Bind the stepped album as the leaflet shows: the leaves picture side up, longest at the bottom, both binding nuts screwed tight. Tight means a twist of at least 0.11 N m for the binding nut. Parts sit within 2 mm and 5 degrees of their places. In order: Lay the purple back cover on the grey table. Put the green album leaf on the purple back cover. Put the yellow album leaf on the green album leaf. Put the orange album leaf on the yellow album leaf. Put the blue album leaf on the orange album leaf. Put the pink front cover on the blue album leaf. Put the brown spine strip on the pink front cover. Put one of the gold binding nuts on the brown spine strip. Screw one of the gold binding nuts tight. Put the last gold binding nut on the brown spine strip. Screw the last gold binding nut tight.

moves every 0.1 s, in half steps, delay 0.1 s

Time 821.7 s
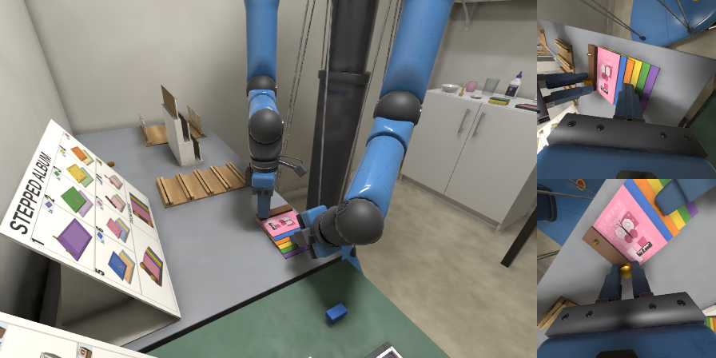C530 R499606390500600500480499402022e495545469 L518610371465571561535570438000e574542402

R499500498500616500500
R499500498500612500500
R499500498500596500500
R499500498500574500515
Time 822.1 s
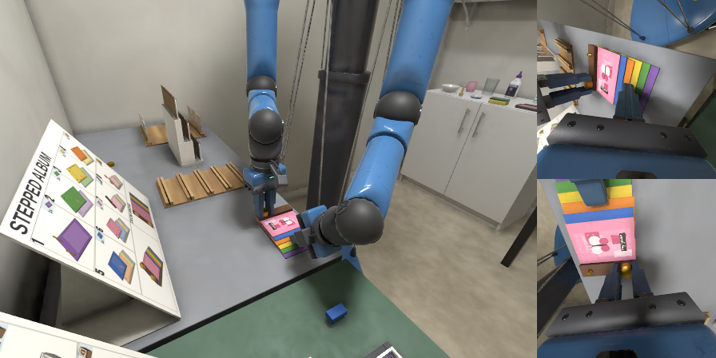C530 R499606390499600500413499451022e495545469 L518610371465571561535570438000e574542402

R499500498500542500506
hold
R499500498500502500500
hold
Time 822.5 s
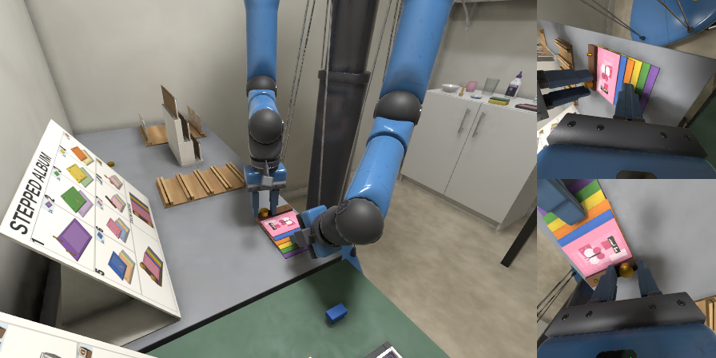C530 R499606390499600500403499476033e495545469 L518610371465571561535570438000e574542402

hold
R499502498500494500500
R499502498500470500500
R499500498502442499500
